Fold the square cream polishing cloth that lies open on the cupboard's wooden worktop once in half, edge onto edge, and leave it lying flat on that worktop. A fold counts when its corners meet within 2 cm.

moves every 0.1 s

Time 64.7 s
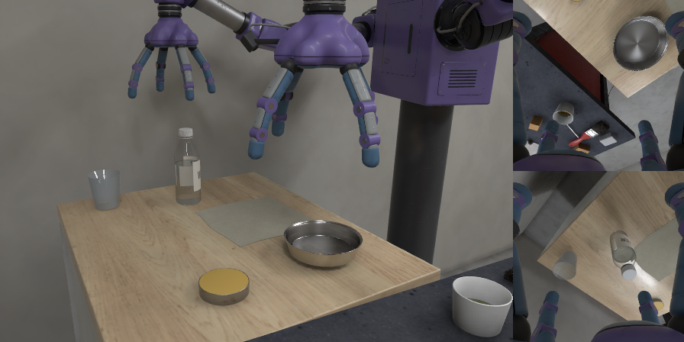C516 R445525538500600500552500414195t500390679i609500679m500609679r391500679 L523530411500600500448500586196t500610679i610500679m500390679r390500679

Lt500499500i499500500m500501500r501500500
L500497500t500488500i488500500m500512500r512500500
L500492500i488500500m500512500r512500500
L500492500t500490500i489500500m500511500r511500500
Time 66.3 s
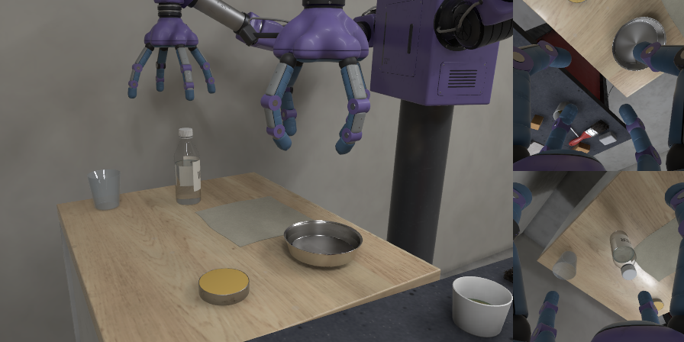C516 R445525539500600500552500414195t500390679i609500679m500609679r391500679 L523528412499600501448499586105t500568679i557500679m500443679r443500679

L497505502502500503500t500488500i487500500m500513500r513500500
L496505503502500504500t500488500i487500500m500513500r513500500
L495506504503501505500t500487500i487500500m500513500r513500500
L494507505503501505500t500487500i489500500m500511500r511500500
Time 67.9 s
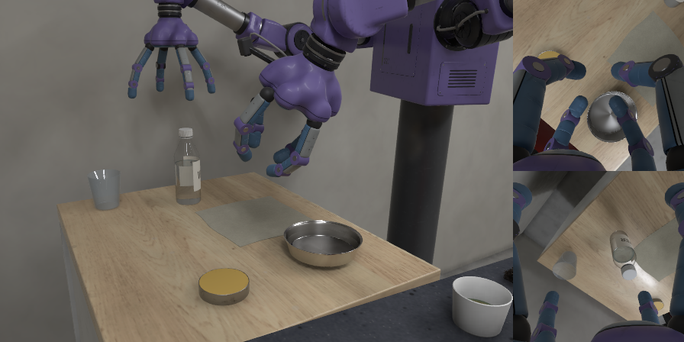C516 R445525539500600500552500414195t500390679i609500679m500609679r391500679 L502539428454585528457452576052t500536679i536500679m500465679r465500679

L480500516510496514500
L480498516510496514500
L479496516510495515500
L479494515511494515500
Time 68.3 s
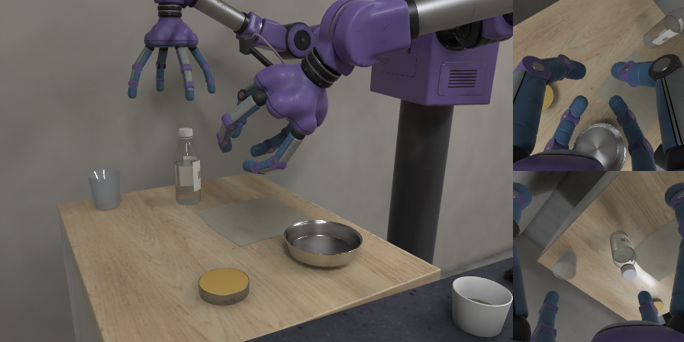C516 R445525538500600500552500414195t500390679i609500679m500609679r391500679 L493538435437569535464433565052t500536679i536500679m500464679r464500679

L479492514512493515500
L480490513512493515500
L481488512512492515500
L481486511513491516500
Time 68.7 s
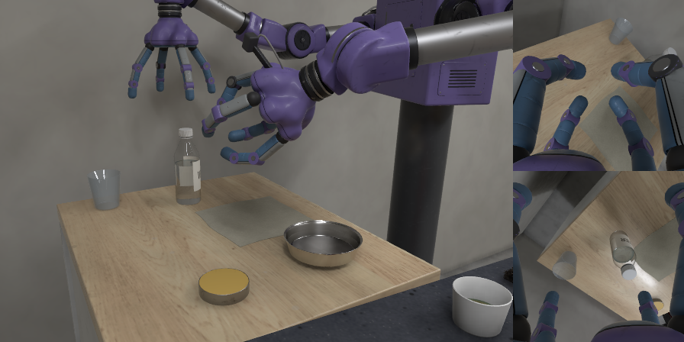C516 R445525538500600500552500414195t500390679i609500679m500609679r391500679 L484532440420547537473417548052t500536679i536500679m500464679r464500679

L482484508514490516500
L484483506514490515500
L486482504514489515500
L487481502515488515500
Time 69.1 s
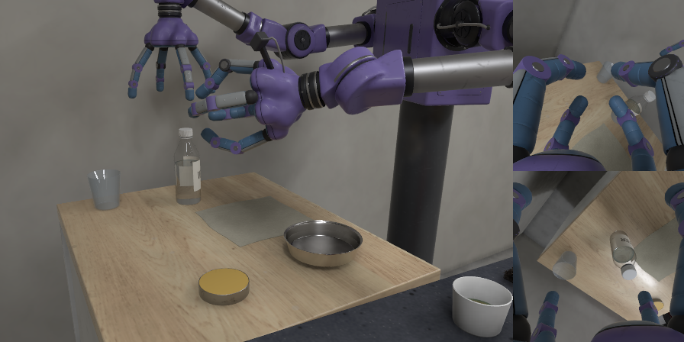C516 R445525538500600500552500414195t500390679i609500679m500609679r391500679 L477524442407521531487405527052t500536679i536500679m500464679r464500679

L489481499516487514500
L492481497516487513500
L494482495516487513500
L496483492516486513500
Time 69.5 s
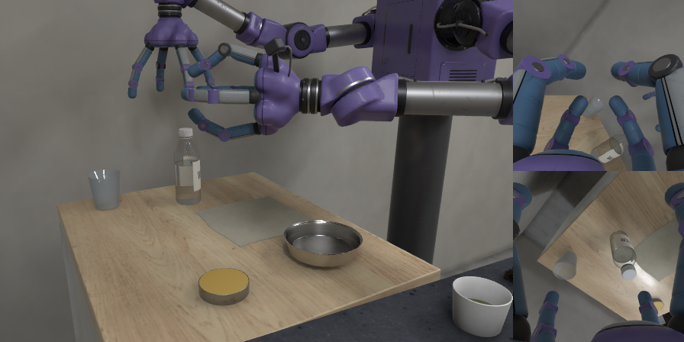C516 R445525538500600500552500414195t500390679i609500679m500609679r391500679 L474515440401497515503400503052t500536679i536500679m500464679r464500679

L498485491517486512500
L501487489518486511500
L503490488518485510500
L505493487517485509500
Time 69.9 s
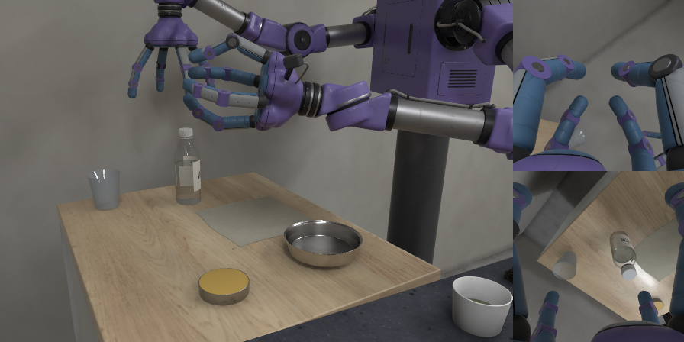C516 R445525538500600500552500414195t500390679i609500679m500609679r391500679 L475509434402481491520404480052t500536679i536500679m500464679r464500679

L507495487518485508500
L509498487518485507500
L511502487518485506500
L512505488519486506500
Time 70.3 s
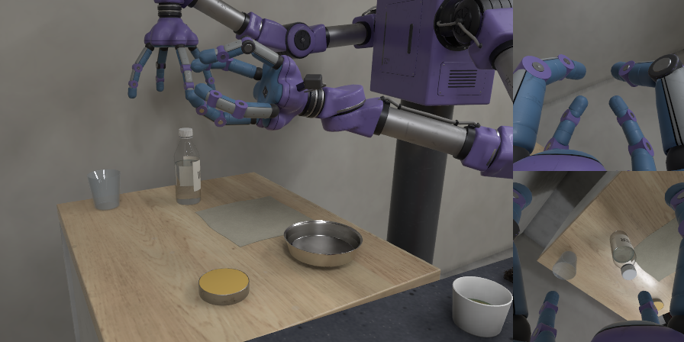C516 R445525538500600500552500414195t500390679i609500679m500609679r391500679 L479509427409478465536415461052t500536679i536500679m500464679r464500679

L513508489519486505500
L514510491518486504500
L514514492518486502500
L514517493519486501500
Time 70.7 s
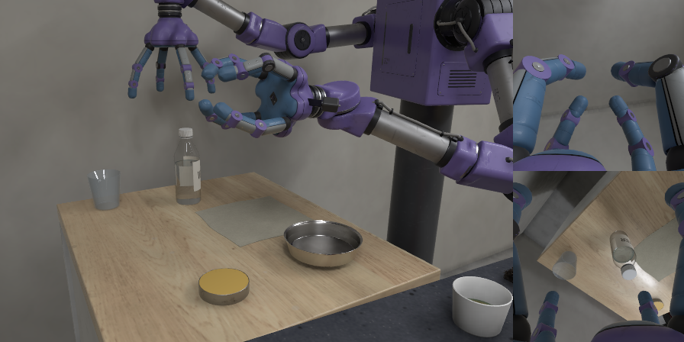C516 R445525538500600500552500414195t500390679i609500679m500609679r391500679 L486514422419486442549430448052t500536679i536500679m500464679r464500679

L513522494520486499500
L512526495520487498500
L510530497520488495500
L507533499519489493500
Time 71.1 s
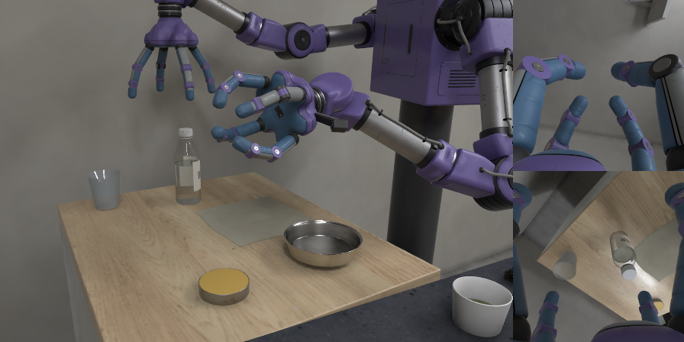C516 R445525538500600500552500414195t500390679i609500679m500609679r391500679 L491526420431509428557444439052t500536679i536500679m500464679r464500679

L503535502518490491500
L500536505518492489500
L498535509517495488500
L497534512516497487500
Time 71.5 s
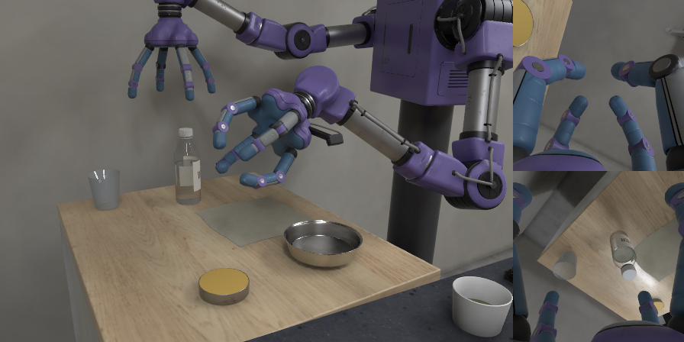C516 R445525538500600500552500414195t500390679i609500679m500609679r391500679 L491543423442537427555452432052t500536679i536500679m500464679r464500679

L496533515515498487500
L494530518515500486500
L493527521514502486500
L493524523513503486500
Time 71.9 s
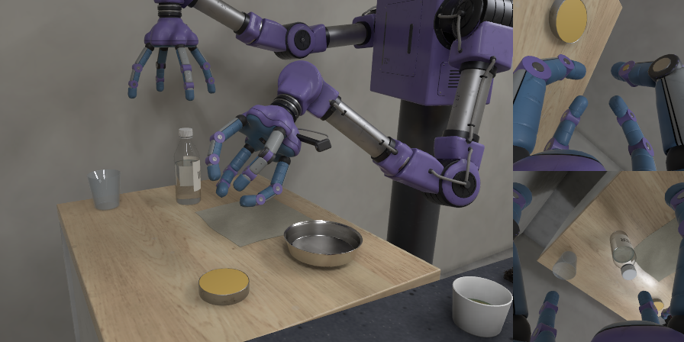C516 R445525538500600500552500414195t500390679i609500679m500609679r391500679 L489556431451561438546458422052t500536679i536500679m500464679r464500679

L493521524512505486500
L493517525511506487500
L494514525510507488500
L494511525509507488500
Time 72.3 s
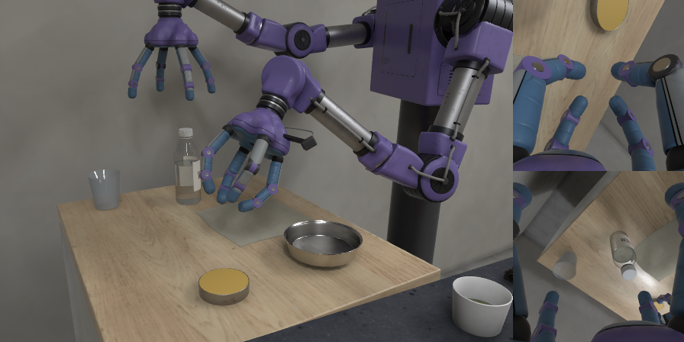C516 R445525539500600500552500414195t500390679i609500679m500609679r391500679 L487564442459578453531463412052t500536679i536500679m500464679r464500679

L494509525508508489500
L494506524507508490500
L495504523506509491500
L494502522506509492500
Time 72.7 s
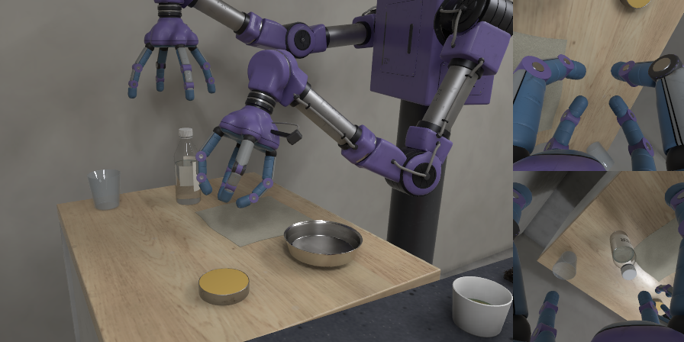C516 R445525538500600500552500414195t500390679i609500679m500609679r391500679 L485567453465587466514469406052t500536679i536500679m500464679r464500679

L495501520505509492500
L495500519504508493500
L496499518504508494500
L496498516504508495500
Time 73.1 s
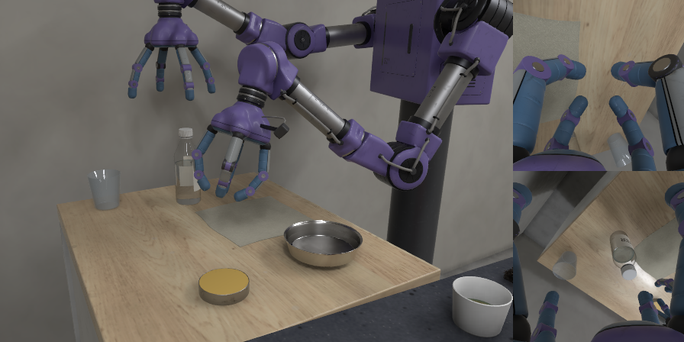C516 R445525539500600500552500414195t500390679i609500679m500609679r391500679 L483567461470592475500474404052t500536679i536500679m500464679r464500679

L496498514503508495500
L496498513502507496500
L496498512502506497500
L497497510502506497500
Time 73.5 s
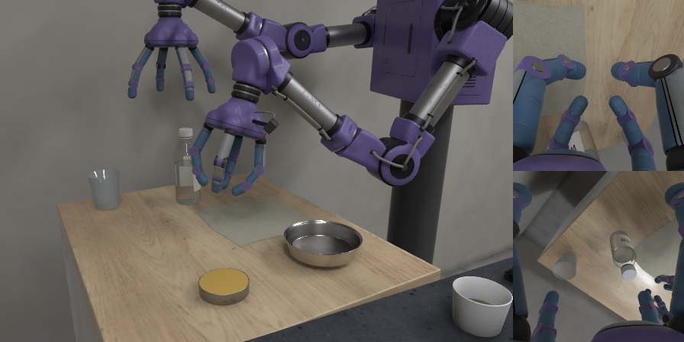C516 R445525538500600500552500414195t500390679i609500679m500609679r391500679 L481566467473594481488477403052t500536679i536500679m500464679r464500679

L497498509501505497500
L498498507501504498500
L498498505501503499500
L499499504501503499500
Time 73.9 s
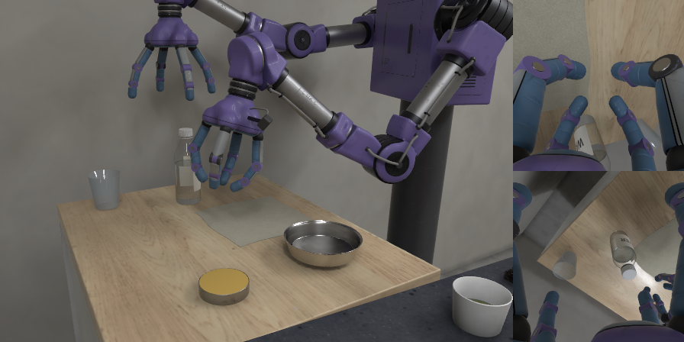C516 R445525538500600500552500414195t500390679i609500679m500609679r391500679 L480565470475595484482479404052t500536679i536500679m500464679r464500679

L499499503
hold
hold
hold
L498512499500500499500
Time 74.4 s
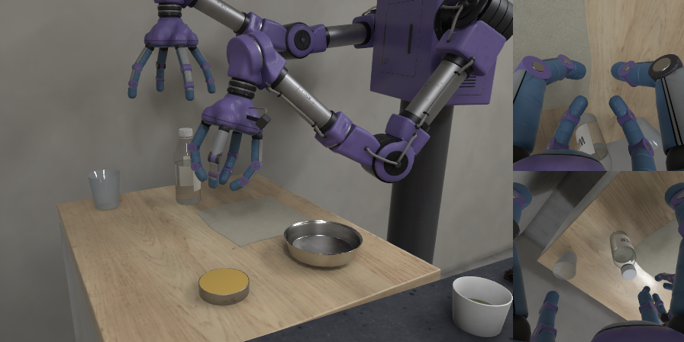C516 R445525538500600500552500414195t500390679i609500679m500609679r391500679 L480565470475596484481479404052t500536679i536500679m500464679r464500679

L496523498501500499500
L494530497501500498500
L494531496
L496532497501500499500
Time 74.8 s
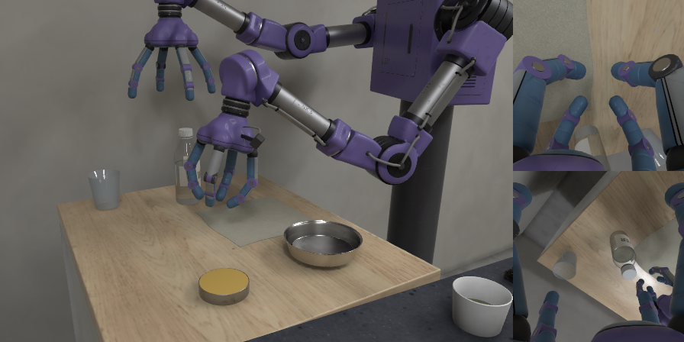C516 R445525538500600500552500414195t500390679i609500679m500609679r391500679 L478576469478596485480481404052t500536679i536500679m500464679r464500679

L497531498501500499500
L498526499501500499500
L499519500
L500510500
